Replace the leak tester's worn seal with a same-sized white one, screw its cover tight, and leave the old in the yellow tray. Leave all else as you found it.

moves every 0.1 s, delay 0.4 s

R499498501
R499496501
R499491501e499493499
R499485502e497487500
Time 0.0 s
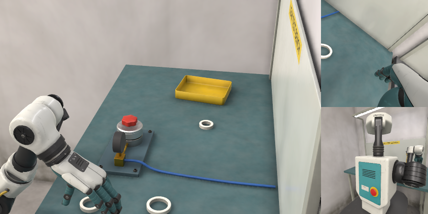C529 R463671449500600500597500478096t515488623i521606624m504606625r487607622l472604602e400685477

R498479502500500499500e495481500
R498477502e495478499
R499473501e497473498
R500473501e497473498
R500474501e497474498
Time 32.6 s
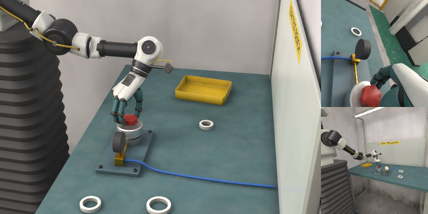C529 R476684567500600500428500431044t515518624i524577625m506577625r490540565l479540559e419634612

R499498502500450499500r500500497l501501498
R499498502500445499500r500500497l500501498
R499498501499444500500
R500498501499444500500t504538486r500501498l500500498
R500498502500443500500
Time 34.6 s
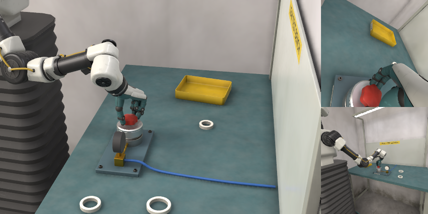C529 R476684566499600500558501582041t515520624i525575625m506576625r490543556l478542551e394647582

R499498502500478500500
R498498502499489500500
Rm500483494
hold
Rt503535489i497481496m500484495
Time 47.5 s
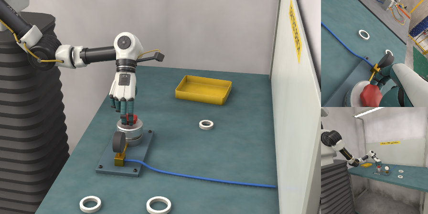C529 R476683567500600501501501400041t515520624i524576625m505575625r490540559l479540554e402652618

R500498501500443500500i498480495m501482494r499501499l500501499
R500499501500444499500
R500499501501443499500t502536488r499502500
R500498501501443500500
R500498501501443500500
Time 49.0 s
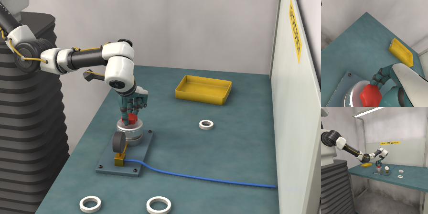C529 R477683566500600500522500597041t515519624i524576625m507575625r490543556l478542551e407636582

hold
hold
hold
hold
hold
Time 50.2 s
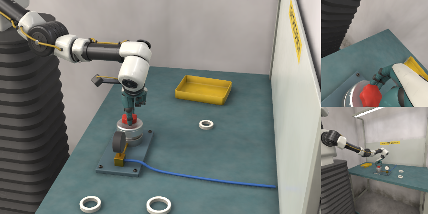C529 R477683567500600500492500600042t515519624i524576625m506575625r490543556l478542551e416625584

R497498502501536500500t500496500i500503500m500502500r501497505l501497504
R498498502501544500500t500501500i500498500r500499506l501499505
R498498502500551500500
R499499502500555500500r500500504l500500503
R500498503500555500500r500500502
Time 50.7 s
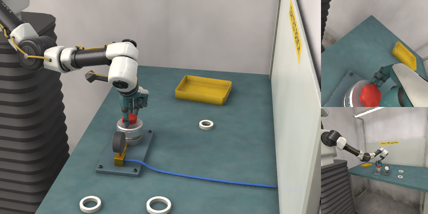C529 R477684566500600499527501596059t515510624i524584625m507584625r490541559l478540553e407636582

R500499503500555499500r500500502l500500502
R500499502500555499500r500500501
R500499502500555500500l501500501
R500498502500555501500
R500499502499555501500
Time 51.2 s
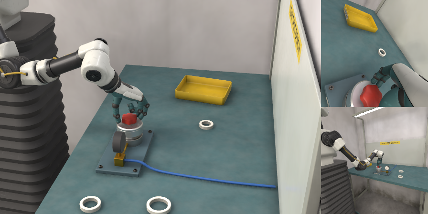C529 R476683567499600500593500537055t515511624i524582625m506582625r490540565l478539558e386653585

R500499501499555501500
R501499502499555501500
R500499502499556501500
R501499502499556502500
R501498501499556502500
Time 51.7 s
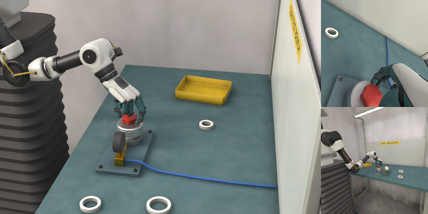C529 R476683567501600501583500444055t515511624i524582625m506582625r490540566l479539559e385660607

R501498501499555502500
R500498502500555501500
R499497501500553501500
R499497500500550501500
R498496501500534501500
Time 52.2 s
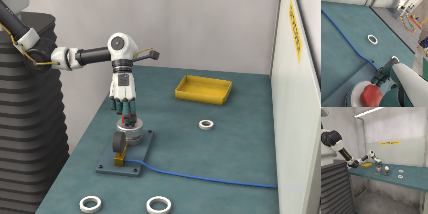C529 R477684567501600501498501400055t515511624i524582625m506582625r490540566l479539559e400653618

R498496501500516500500
hold
R499498502500500500500
R499498502
Rt500503500i500496500m500496500
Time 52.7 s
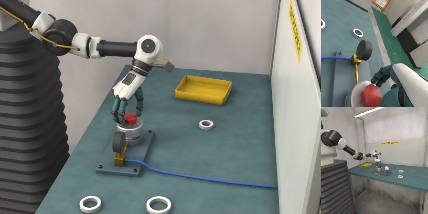C529 R477683567500600500429500430055t515511624i524582625m506582625r490540566l479539559e419634612

Rt500512500i500488500m500488500
hold
Rt500506499i500498499m500498499
Rt501519496i499493498m500493497r500500497l500500498
Rt503534490i498486497m499487495
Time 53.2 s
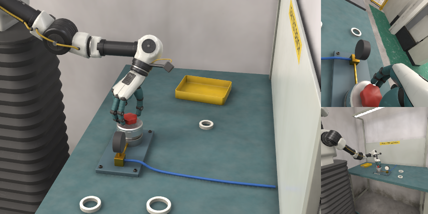C529 R477683567500600500428500431052t515513625i524580625m506580625r490540566l479539559e419633612

R500498501500499500500t503536488i498482496m499483494r500500497l500500497
R500498501500484500500t504538487i498478495m499479493r500500497
R499498501500464500500i497477495r500500497l501501498
R499498502500451499500r500500497l501501498
R499498502499446499500r500500497l501501498
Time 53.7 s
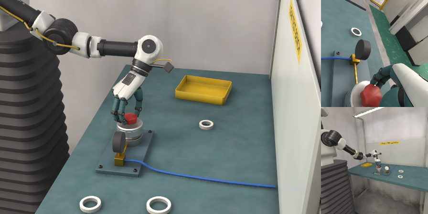C529 R477683567500600500428500431042t515520624i524576625m506577625r490540563l479539557e419633612

R499499502499443499500
R499499502499443500500t503538486r500501497l500500498
R499498501500444500500
R499498501500444500500
R499498501500444499500t502538487m501480494r499501499l500501499
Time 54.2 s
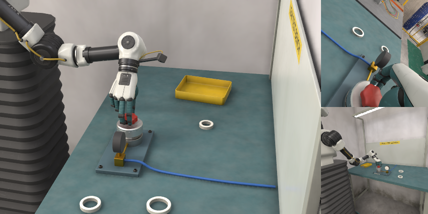C529 R476683567500600500491500400041t516520624i523576625m505575625r490540559l479540554e406648617

R499498501500444499500
R500498501500444499500
R500499501500444500500t502536488i498480495m501481494r500501499l500501499
R500499501500444500500t502535488i498481495m501482494
R499498501500444500500t502533489m501483494r500501499
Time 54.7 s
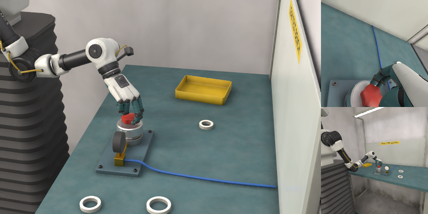C529 R476683567500600500579500439041t515520624i523576626m505575625r490542557l479541552e389659613

R499498501501444500500t502532490i498482496m500483495
R500498500501444500500i498483496m500484495
R499498500501458500500
R499498501501480500500
hold
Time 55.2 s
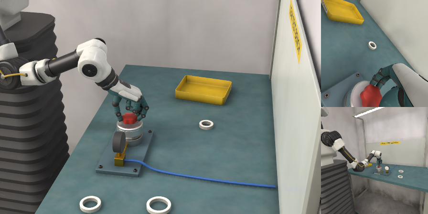C529 R476683567500600499594501533041t514519624i524575625m506575625r490543556l478542551e384656590

R499497501501499500500
hold
hold
hold
hold
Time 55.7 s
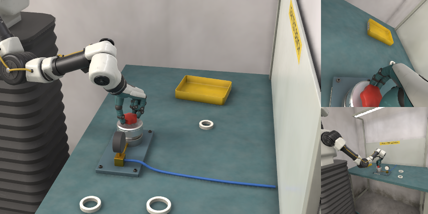C529 R476683567500600500568500573041t514519624i525575625m506575625r490543556l478542551e392648582

Rt504533490
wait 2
R499497501
R499495501
R499493502
R499492502
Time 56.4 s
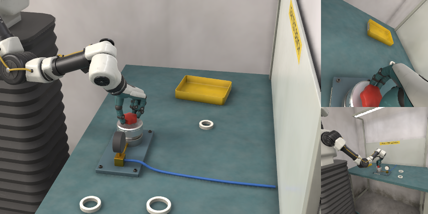C529 R476683567500600500568500573041t514519624i525575625m506575625r490543556l478542551e392648582

R499493501
hold
R499496501
hold
hold
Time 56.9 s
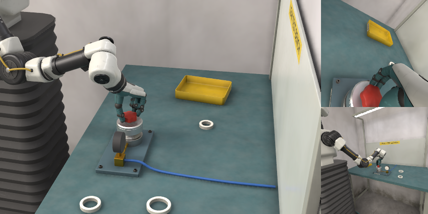C529 R476682567500600500568500573041t514519624i525575625m506575625r490543556l478542551e392648581

R499486502t505533490i497483496
R500475505
R504475520499501500500
R508486538500502500500
R511497552500503501500
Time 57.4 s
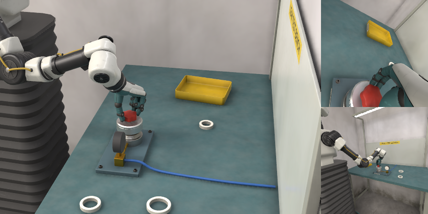C529 R476681567500600501568500573041t514519624i525575625m506575625r490543556l478542551e392648581

R513505556500503500500
R513512556500503500500t503534489i497482496m500484495
R511519550500503500500
R508528538500503500500
R504532524499503500500
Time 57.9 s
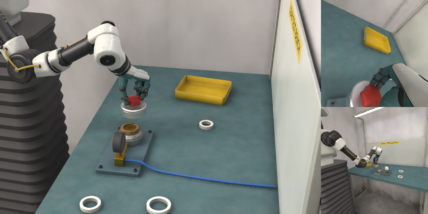C529 R480674582500600500570500571041t516519624i524575625m506575625r490543556l478542551e396650590

R501529512t503535488i498481495m500483494
R500522505
R500515501
R499510501
R499505501
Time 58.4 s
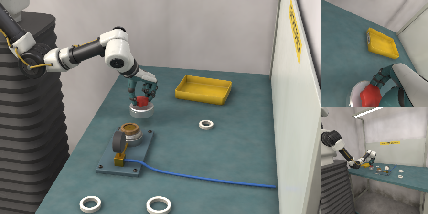C529 R484688602499600500574501567041t516519624i524575625m506575625r490543556l478542551e397654611

R499502501
R499499501
hold
hold
R500498501500499500500t501519496i498490498m500491498
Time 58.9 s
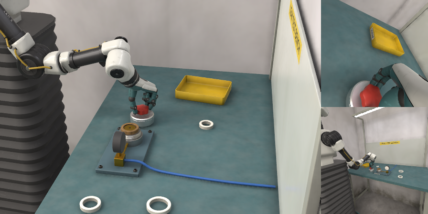C529 R485695602500600500574500567041t516519624i524575625m506575625r490543556l478542551e396655612

R500498501500498500500t500501500i500499500m500499500
R500498501500497500500t500498500i500502500m500502500
R499498501500497500500t500496500i500504500m500504500
R499498501500497500500t500490500i500510500m500510500r500499502l500499501
R499496501500498500500t500481499i500518500m500518500r500497503l501498505
R499487502t499487500i500512500m500512500r500498506l500499503
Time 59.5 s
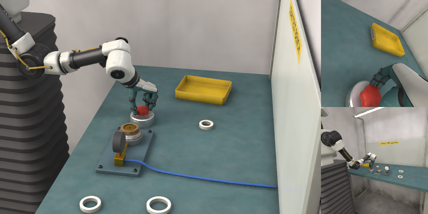C529 R485695602500600500573500569044t516517625i524576625m506576626r490543556l478542551e396655612

R499476499500499499500t499494500r500499504l501498505
R496472487r500500503l500500503
R492475472r500500502
R490481459t500501500r500500502l500500502
R489485453r500500502
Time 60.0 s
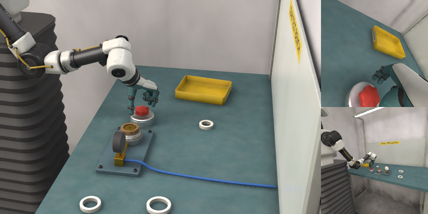C529 R485692602500600500570500571077t515500624i524592626m506592626r490540560l478541554e397655611

R488489451r500500502
R488492453r500500502l501500501
R489498458r500500502
R491503466l500499501
R495504481l500499501
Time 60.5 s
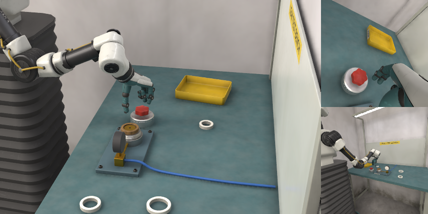C529 R481682584500600500570500572075t515502625i524592626m506592626r490540564l478540558e396653597

hold
hold
hold
hold
hold
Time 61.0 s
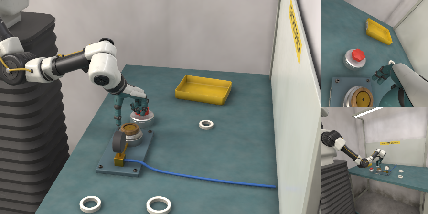C529 R477683567500600500570500572075t515502625i524592626m506592626r490540566l478539560e392648582

R499499501
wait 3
R498504502t500504500i500496500m500495500
R498511502
R498516502t500504500i500496500m501495500
R499516501t500501500i499500500m501500500
R499514501t501510500i499495500m500495499r500500499l500500499
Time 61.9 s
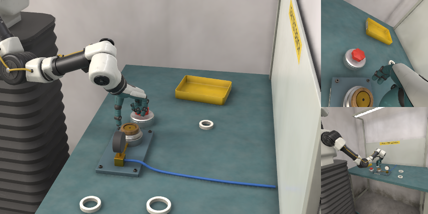C529 R477683567500600500570500572075t515502625i524592626m506592626r490540566l479539560e392648582

R499509501t500502500i500497500m500498500r500501500l501500500
R499504501t501512499i500493500m500493499r500500499l500500499
Rt500497500i501500500m500501500r500500501l501500500
Ri500501500
hold
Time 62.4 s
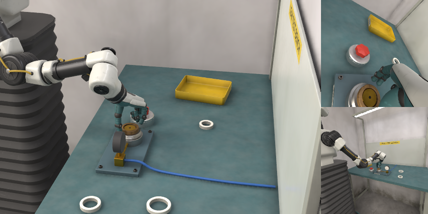C529 R476691567500600500570500572065t515507625i523588626m507587625r490540566l478539560e392649583

hold
hold
Rt500510500i500495500m500495500
hold
Rt500504500m500495500
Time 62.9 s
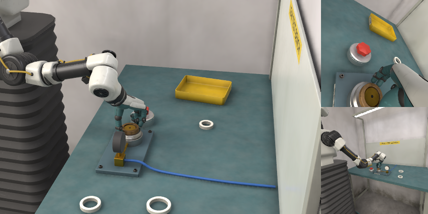C529 R476692567500600500570500572062t515508625i524585626m506585625r490540566l479539559e391650584

Rt500498500i500495500m500495501
Rt500502500i500499500m500499500
Rt500508499i500498499m500497499r500500498l500500499
R499499501t501515498i499497499m500496498r500500497l500500497
Ri499495500m500495499
Rt501514498i499493500m500493499r500500497l501500497
Rr500500497l501501497
hold
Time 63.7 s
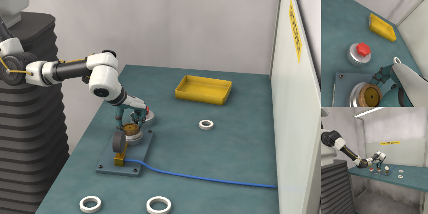C529 R476692567500600500570500572052t515513625i524580625m506580625r490540566l479539559e392649584

Rt500513498r500500497l500500498
Rl500500498
R499497501r500501497l500500498
R499495501
R500492501
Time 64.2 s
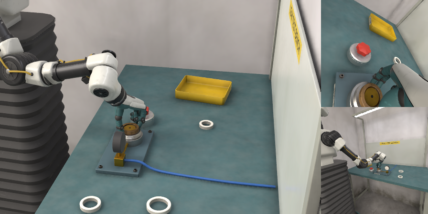C529 R476692567500600500570500572050t515514624i524579626m506580625r490540560l479540554e391649584

R500489502r499501498l500501499
R500486502
R499483501
R508481504500504501500r500502499l500501499
R525481510500510501500
R541485517500514500500
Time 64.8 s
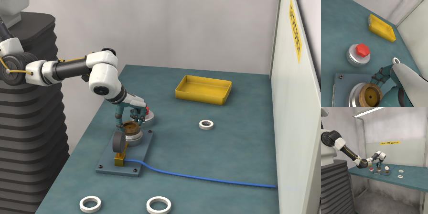C529 R477689567500600500570500572050t515515624i524579626m506580625r490541557l479540552e392649583

R550492520500516500500
R549500519500516500500
R543508516499516500500
R529510512499513499500
R513505507499507499500
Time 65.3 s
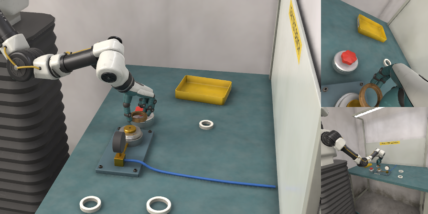C529 R486682570500600500578500563050t515515624i524579626m506580625r490543556l478542551e399646587

hold
hold
hold
B500500503
B502500513
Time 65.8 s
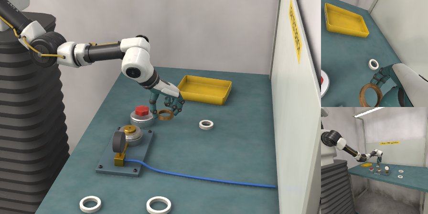C529 R504685577499600501590500544050t515515624i524579626m506580625r490543556l478542551e412639597

B504499528
B506499543
B507499556
B509499565
B510498573
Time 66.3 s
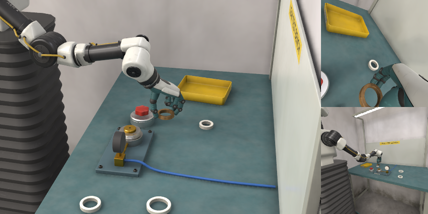C529 R505685579500600500589500545050t515515624i524579626m506580625r490543556l478542551e413639598

B510499576
B510499576
B510499572
B509498566
B507499557
